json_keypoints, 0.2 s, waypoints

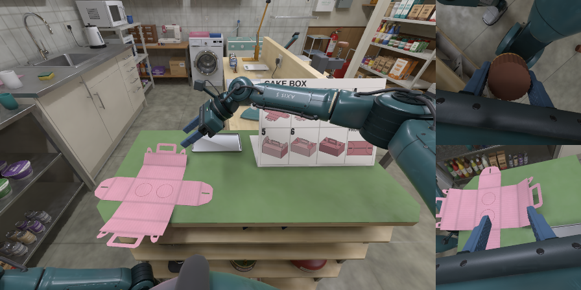R 547 38 1029, 4 76 -64, 100 -5 0, 60. L 199 139 591, -30 -17 -94, -49 87 0, 58. Base. Head -6 39. Camera 114 -9 1344, 77 -8 -64, -11 -99 0
{"right": {"points": [542.8, -53.3, 1106.2, 507.2, 40.3, 1028.8, 587.5, 36.4, 1029.0]}, "left": {"points": [235.2, 159.7, 703.2, 180.6, 173.2, 590.4, 218.2, 105.5, 590.6]}, "base": [0.0, 0.0, 0.000], "head": [-0.108, 0.688]}

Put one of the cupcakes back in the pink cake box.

{"right": {"points": [542.8, -53.2, 1106.3, 507.1, 40.3, 1028.8, 587.5, 36.5, 1029.1]}, "left": {"points": [238.3, 164.1, 716.4, 184.7, 175.7, 603.5, 220.3, 111.8, 603.8]}, "base": [-0.2, 0.2, 0.000]}
